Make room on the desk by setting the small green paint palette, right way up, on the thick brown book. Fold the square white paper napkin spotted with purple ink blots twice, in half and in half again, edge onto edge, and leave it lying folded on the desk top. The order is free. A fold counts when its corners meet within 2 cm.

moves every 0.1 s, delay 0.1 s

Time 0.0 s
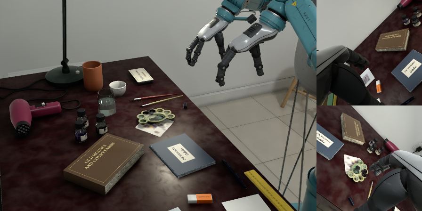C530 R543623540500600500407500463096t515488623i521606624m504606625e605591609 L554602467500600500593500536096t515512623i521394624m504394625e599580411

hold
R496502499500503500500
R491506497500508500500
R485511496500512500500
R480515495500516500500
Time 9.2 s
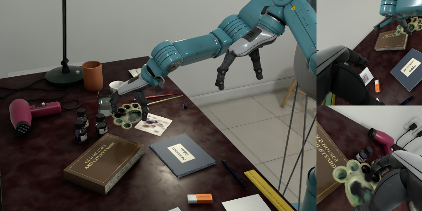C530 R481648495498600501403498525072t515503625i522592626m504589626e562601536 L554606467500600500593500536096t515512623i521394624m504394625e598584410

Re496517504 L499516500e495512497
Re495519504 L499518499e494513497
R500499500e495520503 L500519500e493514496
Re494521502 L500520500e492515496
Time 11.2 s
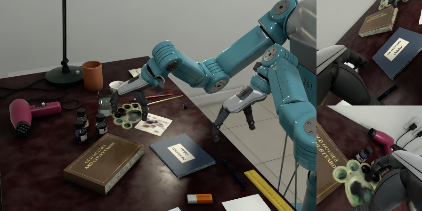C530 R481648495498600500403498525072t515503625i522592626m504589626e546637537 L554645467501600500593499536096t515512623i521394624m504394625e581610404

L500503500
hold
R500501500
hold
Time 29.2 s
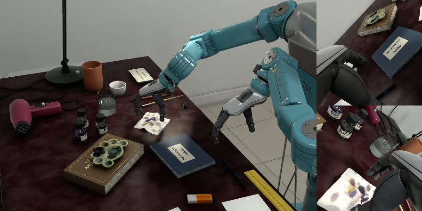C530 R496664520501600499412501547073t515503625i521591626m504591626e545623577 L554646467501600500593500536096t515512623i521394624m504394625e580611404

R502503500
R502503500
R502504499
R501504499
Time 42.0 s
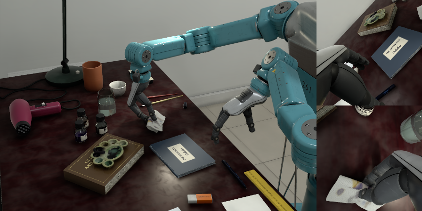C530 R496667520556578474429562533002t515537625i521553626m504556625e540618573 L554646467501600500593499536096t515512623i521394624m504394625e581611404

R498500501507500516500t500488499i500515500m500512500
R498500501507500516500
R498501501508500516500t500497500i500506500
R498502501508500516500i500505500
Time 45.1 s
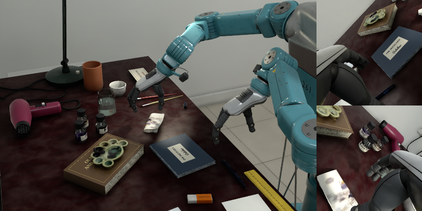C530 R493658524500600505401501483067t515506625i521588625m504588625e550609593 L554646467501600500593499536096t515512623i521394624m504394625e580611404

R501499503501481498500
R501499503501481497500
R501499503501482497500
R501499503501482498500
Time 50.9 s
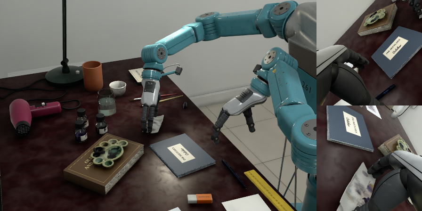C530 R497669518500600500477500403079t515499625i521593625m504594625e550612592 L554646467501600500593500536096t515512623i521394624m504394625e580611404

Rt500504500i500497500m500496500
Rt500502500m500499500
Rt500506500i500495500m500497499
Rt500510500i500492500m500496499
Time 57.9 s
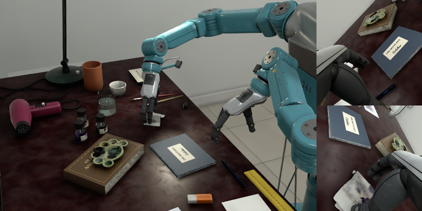C530 R496666526500600500475500403064t515509624i521587625m504588625e553609596 L554646467501600500593500536096t515512623i521394624m504394625e580611404

R500509502
R500507500t500499500
R500504499
hold
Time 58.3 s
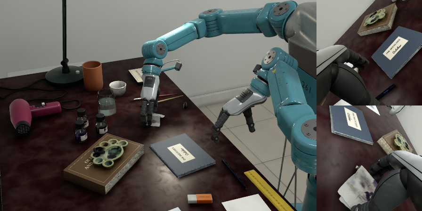C530 R496669526500600500475500403066t515506624i521587625m504588625e553610596 L554646467501600500593500536096t515512623i521394624m504394625e580611404

hold
Rm501499500
hold
Rt500506500i500495500m500494500
R500501501499500500500t500511500i500489500m500489500
R500502501t500512500i500489500m500488500
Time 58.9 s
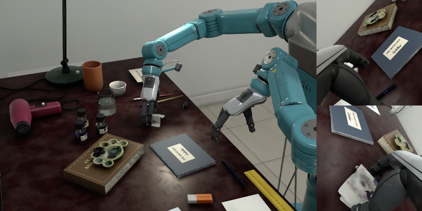C530 R496669526500600500475500403056t515511624i521582626m504582625e553610596 L554646467501600500593500536096t515512623i521394624m504394625e580611404

Rt500511500i500489500m500489500
Rt500505500i500497500m500499500
R500502499t501517497i500490498m500496499
Rt502528492i500483495m500491497
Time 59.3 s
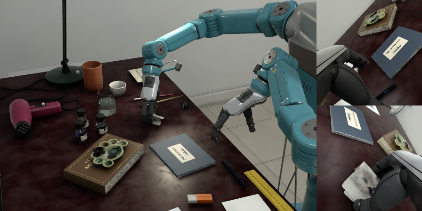C530 R496669527500600500475500403038t515520624i521572625m504574625e553610596 L554646467501600500593500536096t515512623i521394624m504394625e580611404

Rt502529491i500482495m500489497
Rt501517494i500488497m500491498
Rt500502501i500497500m500496500
Rt499495503i500500501m500499501
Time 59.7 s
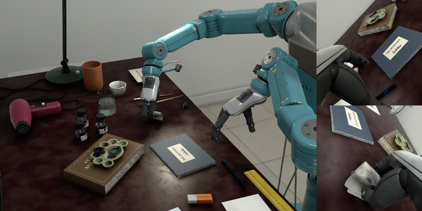C530 R496669526500600500475500403002t517543619i521558622m504562622e553610596 L554646467501600500593500536096t515512623i521394624m504394625e580611404

Rt499494504i500501502m500500502
Rt499494503
Rt500495502i500501501m500499501
Rm500498501
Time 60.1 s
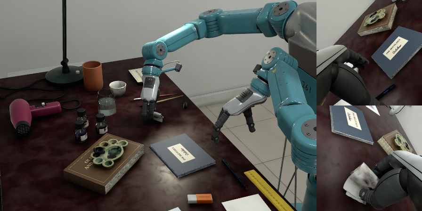C530 R496669526500600500475500403008t516537622i521559624m504562624e553610596 L554646467500600500593500536096t515512623i521394624m504394625e580611404

Rt500496502i500501501
R500499500t500495501i500502501m500501500
R500498500t499491501i500507501m500506500
R500497500t499487501i500511500m500511500
R500496499t500489501i500511500m500510500
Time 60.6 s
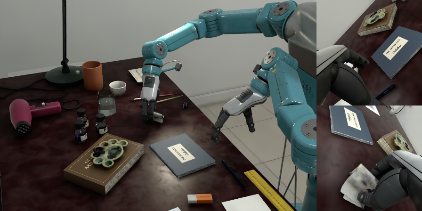C530 R496668526500600500475500403024t515528624i521566625m504567625e553610596 L554646467501600500593499536096t515512623i521394624m504394625e580611404

R500496499
R500497499
R500497500
R500497500
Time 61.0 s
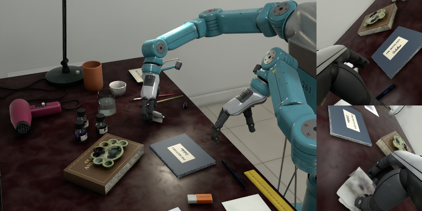C530 R496667526500600500475500403037t515521624i521573625m504573625e553609596 L554646467501600500593500536096t515512623i521394624m504394625e580611404

R500496500
R500496500
R499497500
R499497499e499496500
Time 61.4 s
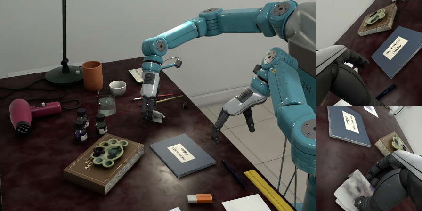C530 R496665526500600500475500403037t515521624i521573625m504573625e553609596 L554646467501600500593500536096t515512623i521394624m504394625e580611404

hold
hold
hold
R499500503500504500500t500498500i500501500m500501500
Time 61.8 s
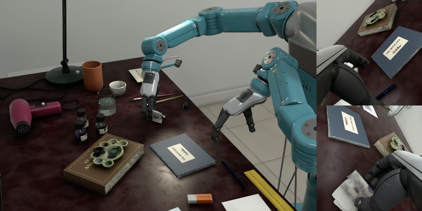C530 R496665526500600500475500403037t515521624i521573625m504573625e553608596 L554646467501600500593500536096t515512623i521394624m504394625e581611404

R499501506500507500500t500493500i500507500m500507500
R499502507500508500500t500493500
R498503506500507500500
R499506504500505500500
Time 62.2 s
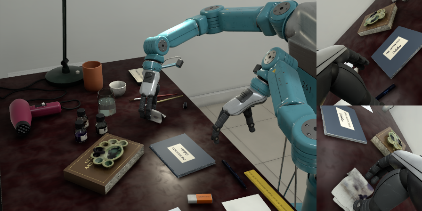C530 R495665528500600500466500406049t515515624i521579625m504579625e554607598 L554646467501600500593500536096t515512623i521394624m504394625e581611404

R500508502
R500508501t500499500
R499507500
R500505500
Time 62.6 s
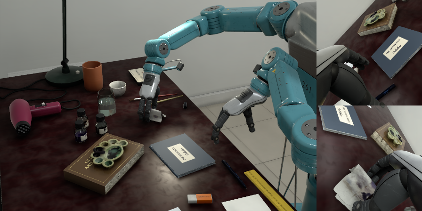C530 R495668529500600500463500407051t515514624i521580625m504580625e555608598 L554646467501600500593500536096t515512623i521394624m504394625e581611404

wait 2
Rt500503500i500498500m500498500
Rt500509500i500492500m500492500
Rt500512500i500488500m500489500
Rt500512500i500489500m500489500
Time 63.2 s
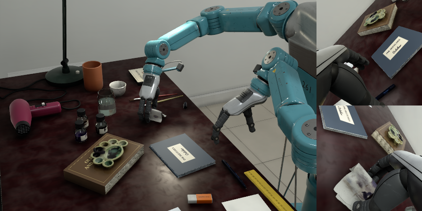C530 R495669529500600500463500407043t515517624i521575625m504575625e555608598 L554646467500600500593500536096t515512623i521394624m504394625e581611404

Rt500511500i500489500m500489500
Rt500510500i500489500m500489500
Rt500511500i500495500m500495500
Rt500504500i500495500m500495500
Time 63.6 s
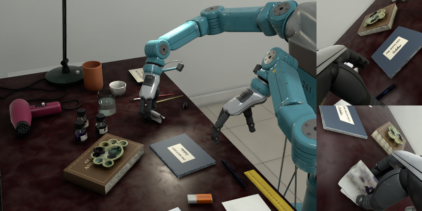C530 R495668529500600500463500407016t515529625i521561625m504561625e555608598 L554646467500600500593500536096t515512623i521394624m504394625e581611404

Rt500505500
Rt501503499m500499500
Rt501508497i500495498m500498499
Rt501510497i500494498m500497499
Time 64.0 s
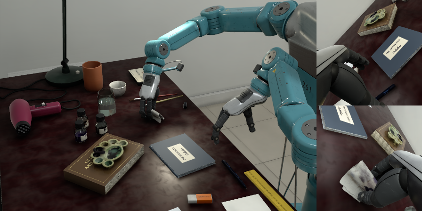C530 R495669529500600500463500407008t515535624i521557625m504558625e555608598 L554646467501600500593500536096t515512623i521394624m504394625e581611404

hold
hold
hold
hold
Rt501503499
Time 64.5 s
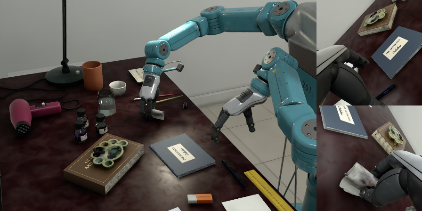C530 R495669529500600500463500407000t515540623i521555624m504555624e555608598 L554646467501600500593500536096t515512623i521394624m504394625e581611404

Rt501502499i499498499
R500500500t501501500
R500499500i500498500
hold
R499499500
R499498500t500501500
Rt500500501i500499499
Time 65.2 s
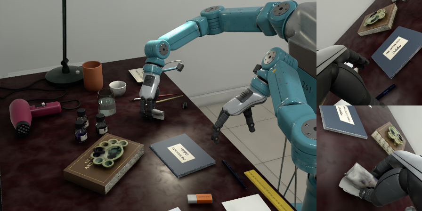C530 R495668529500600500463500407000t515539623i521554625m504555624e555608598 L554646467501600500593500536096t515512623i521394624m504394625e581611404

Rm500500501
Rt500499500i499500500
Ri500500501
hold
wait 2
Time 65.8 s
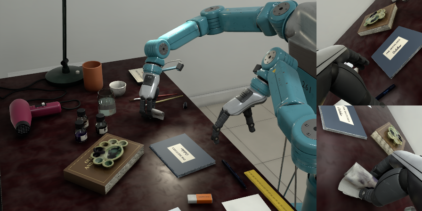C530 R495668529500600500463500407002t515538624i521555625m504555625e555608598 L554646467501600500593500536096t515512623i521394624m504394625e581611404

R501493500 L495499504504499503500t500498501i500502501m500503500e499493498
R501487500500501500500 L490499509508498505500t500492501i500508501m500508500e499489496
R501485499498504499500 L485499513511498507500t500489501i500511501m500512500e499489497
R501487498497507497500 L482499517513498509500t500488500i500512500m500512500e499493497
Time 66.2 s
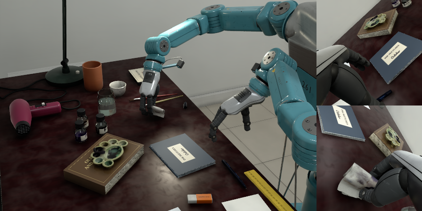C530 R495664529500600499461499408002t515538624i521554626m504555625e555606599 L550646471494599510592502538087t515504624i521403626m504402625e580607403

R502491497496510496500 L481499518515497510500t500488500i500511500m500512500e500500499
R503494496496513495500 L481499519515497510500t500488500i500511500m500512500e502508500
R504496496495514495500 L481500518515497510500t500497500i500506500m500507500e503513501
R504496496495514494500 L481500519515497510500t500491500i500504500m500502500e504515502
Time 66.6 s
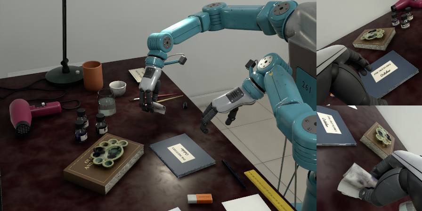C530 R497661527506599492445497417002t515538624i521554625m504555625e557605601 L541645479480593529590506543061t515491624i521416626m504416625e580609403

R503496496495514494500 L481500519516497509500t500498500m500502500e505520503
R503496496495514495500 L480500519516497510500t500496500i500504500m500504500e506523505
R504497496495514495500 L480500518515497510500t500494500i500505500
R504496496495513495500 L481500518515497510500t501481498i500513499m500506499
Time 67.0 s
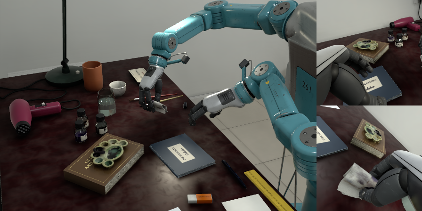C530 R498659525512598483429496430002t515538624i521554625m504555625e558603602 L532645488466581548587508548052t515486624i521420626m504419625e582618406

R504496496494513495500 L481500519515497510500t500499500i500501500m500501500
R504496496494514494500 L481501519515497510500i500497500
R503496496495514494500 L480501519515497510500e504517512
R503496496495513495500 L480501519515497510500e504516514
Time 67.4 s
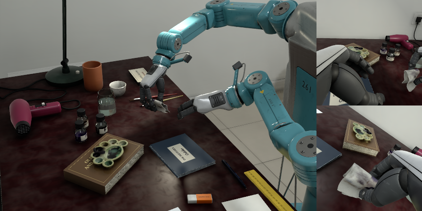C530 R500657523515595473416498446002t515538624i521554625m504555625e560602604 L524644497454563562584509554048t515484624i521421625m504421625e584625410

R504497497496512496500 L481501519515497510500e505517516
R503497498497509496500 L482501518514497509500e505517518
R501498499498505498500 L485501514511498507500e505513516
L489500511508499506500e504509512
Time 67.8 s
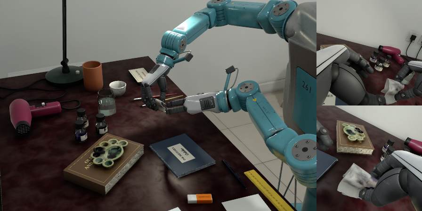C530 R501656522516593466410500457002t515538624i521554625m504555625e561602605 L516644504445545570581508559050t515485624i521421625m504420625e586632417

L495500506505499504500e502505507
hold
hold
R500500499
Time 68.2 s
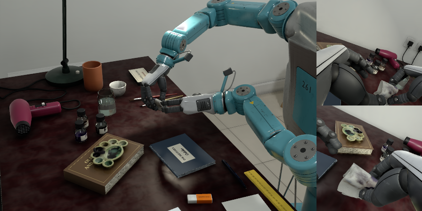C530 R501656522515593466410499457002t515538624i521554625m504555625e561602605 L514644506442539572580508560050t515485624i521421625m504420625e587633419

hold
hold
R500503500505500501500 L505497491
R500505500509499503500 L511493482
R500505498511499505500 L515490473e506498471
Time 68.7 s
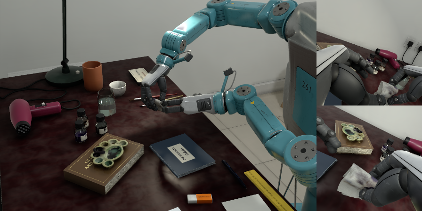C530 R501657522514594470410500457002t515538624i521554625m504555625e560602604 L516643503442540571580508560050t515485624i521421625m504420625e588633415

R499505498511499506500 L518488469e508495467
R499506499511499506500 L519488468500501499500e511495466
R499506499511499505500 L518488470e512495468
R499506499511499505500 L514491475e510495475
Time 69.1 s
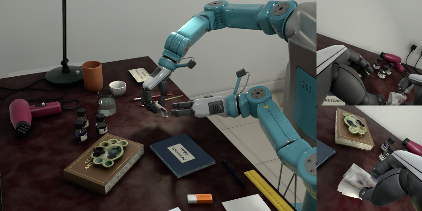C530 R501659522508598484410500456002t515538624i521554625m504555625e558604602 L522639492443540572580508560050t515485624i521421625m504420625e591632404

R499507499510499505500 L510494482e508496482
R500508499508499504500 L505496491
R500510499505499502500
R500510500 L500500500
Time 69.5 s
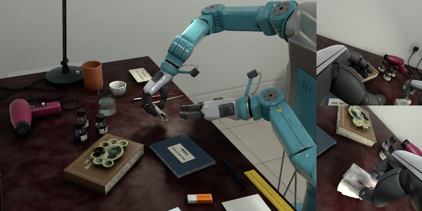C530 R500663522501600499411500454002t515538624i521554625m504555625e555608598 L527636484443540572580507559050t515485624i521421625m504420625e594630396

R500510500501500500500
R500509500
R500508500
hold
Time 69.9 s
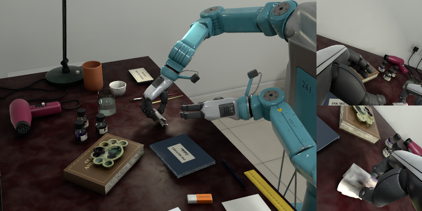C530 R500667522501600500411501454002t515538624i521554625m504555625e555609598 L527636484443540572580507559050t515485624i521421625m504420625e594630396

R500501500
hold
hold
R500500500500500501500t500497501i500503501m500503501
Rt500487501i500514501m500514501
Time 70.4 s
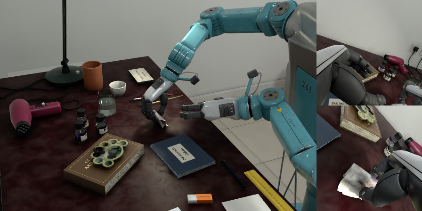C530 R500667522500600500411500454003t515537624i521555626m504556625e555609598 L527636484443540572580507559050t515485624i521421625m504420625e594630396

Rt500476501i500520501m500519501
R500499500t500476500i499520500m500521500
R500498500i500518499m500514499
R500498500m500510499
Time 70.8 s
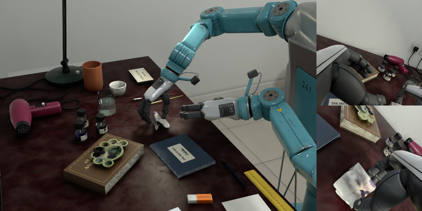C530 R500667522500600500411500454051t515512625i521579626m504579626e555609598 L527636484443540572580507559050t515485624i521421625m504420625e594630396

R500497500
R500496500m500503500
R500493500
R499491499
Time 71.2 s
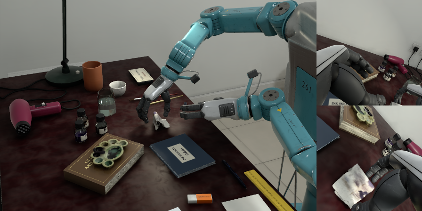C530 R500665522500600500411500454060t515510625i521585626m504584625e555608598 L527636484443540572580507559050t515485624i521421625m504420625e594630396

R499489499
R499489499
R499489500
R499490500
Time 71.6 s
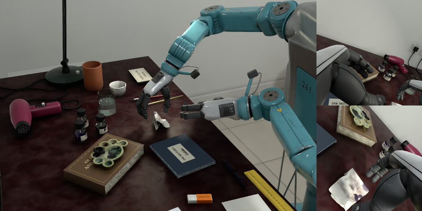C530 R499660522500600500411500454060t515509625i521585626m504584625e554607598 L527636484443540572580507559050t515485624i521421625m504420625e594630396

R499494500
hold
R500499500
hold
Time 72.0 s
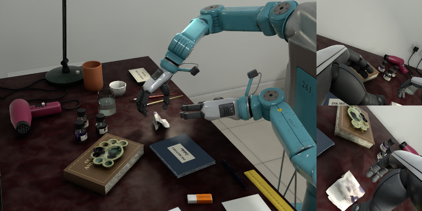C530 R499659522500600500411500454060t515509625i521585626m504584625e554607598 L527636484443540572580507559050t515485624i521421625m504420625e594630396

hold
R503495498500503500500t500506500i500495500m500494500
R505491497500507500500t500511500i500490500m500489500
R508492495500510500500t500512500i500489500m500488500
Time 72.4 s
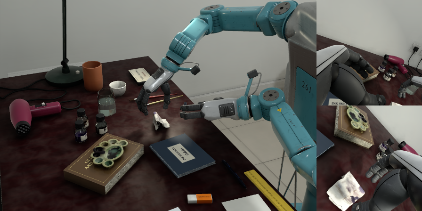C530 R500657521500600500410500457054t515512625i521582626m504581626e554607598 L527636484443540572580507559050t515485624i521421625m504420625e594630396

R510497495500511500500t500501500i500499500m500499500e495501495
R508502495500509500500t501508499i500494499m500497499e495501495
R506504497500506500500t500501500i500496500m500497500
R504506498500503500500t500504500i500495500
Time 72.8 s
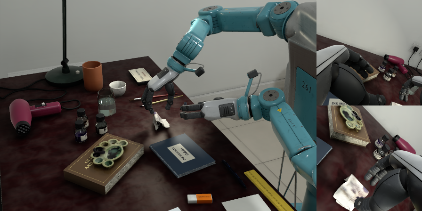C530 R503657519500600500405500470036t515522624i521573625m504573625e552607596 L527636484443540572580507559050t515485624i521421625m504420625e594630396

R503507500t500509498i499494499m500497499
R503507501t500501500i500499500m500499500
R504506502t500499500
R505506502
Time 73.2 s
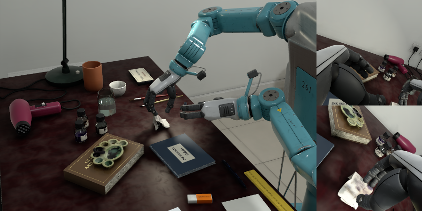C530 R505659519500600500404500471029t515525624i521569625m504570625e553608596 L527636484443540572580507559050t515485624i521421625m504420625e594630396

R506505501
R506505501
R505506502
R504506502
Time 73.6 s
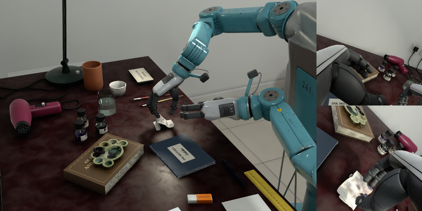C530 R508662520500600500404500471031t515524624i521570626m504570625e554609597 L527636484443540572580507559050t515485624i521421625m504420625e594630396

R503506501
hold
hold
hold
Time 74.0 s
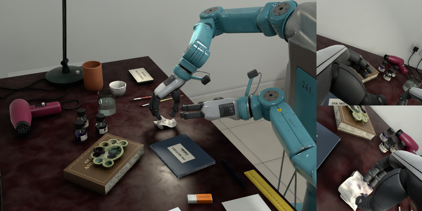C530 R508663520500600500404500471031t515524624i521570626m504570625e554609597 L527636484443540572580507559050t515485624i521421625m504420625e594630396

R500494500
R500489500500501500500
R500489501500504500500
R501492502500507500500
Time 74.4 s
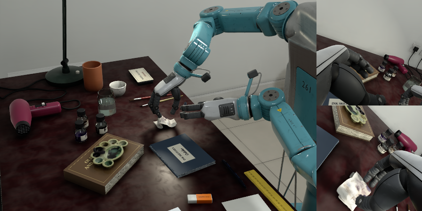C530 R508660520500600500404500474031t515524624i521570626m504570625e554608597 L527636484443540572580507559050t515485624i521421625m504420625e594630396

R501495503500510500500
R501497504501511500500
R501498503501510500500
R501498502500507500500
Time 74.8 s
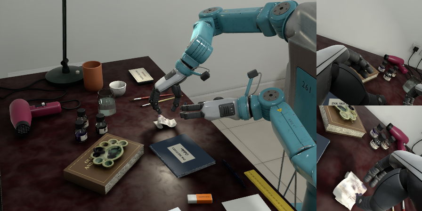C530 R509659522500600501401500486031t515524624i521570626m504570625e553609596 L527636484443540572580507559050t515485624i521421625m504420625e594630396

hold
hold
hold
R495504495500502499500
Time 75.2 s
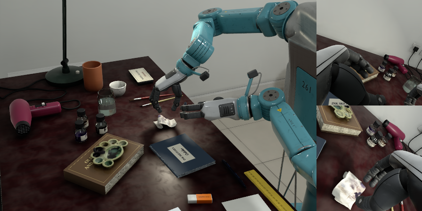C530 R509658522500600500400500491031t515524624i521570626m504570625e553609596 L527636484443540572580507559050t515485624i521421625m504420625e594630396

R490507491500503499500
R489510491500502499500
R492511494
R496513497500501500500 L500500500
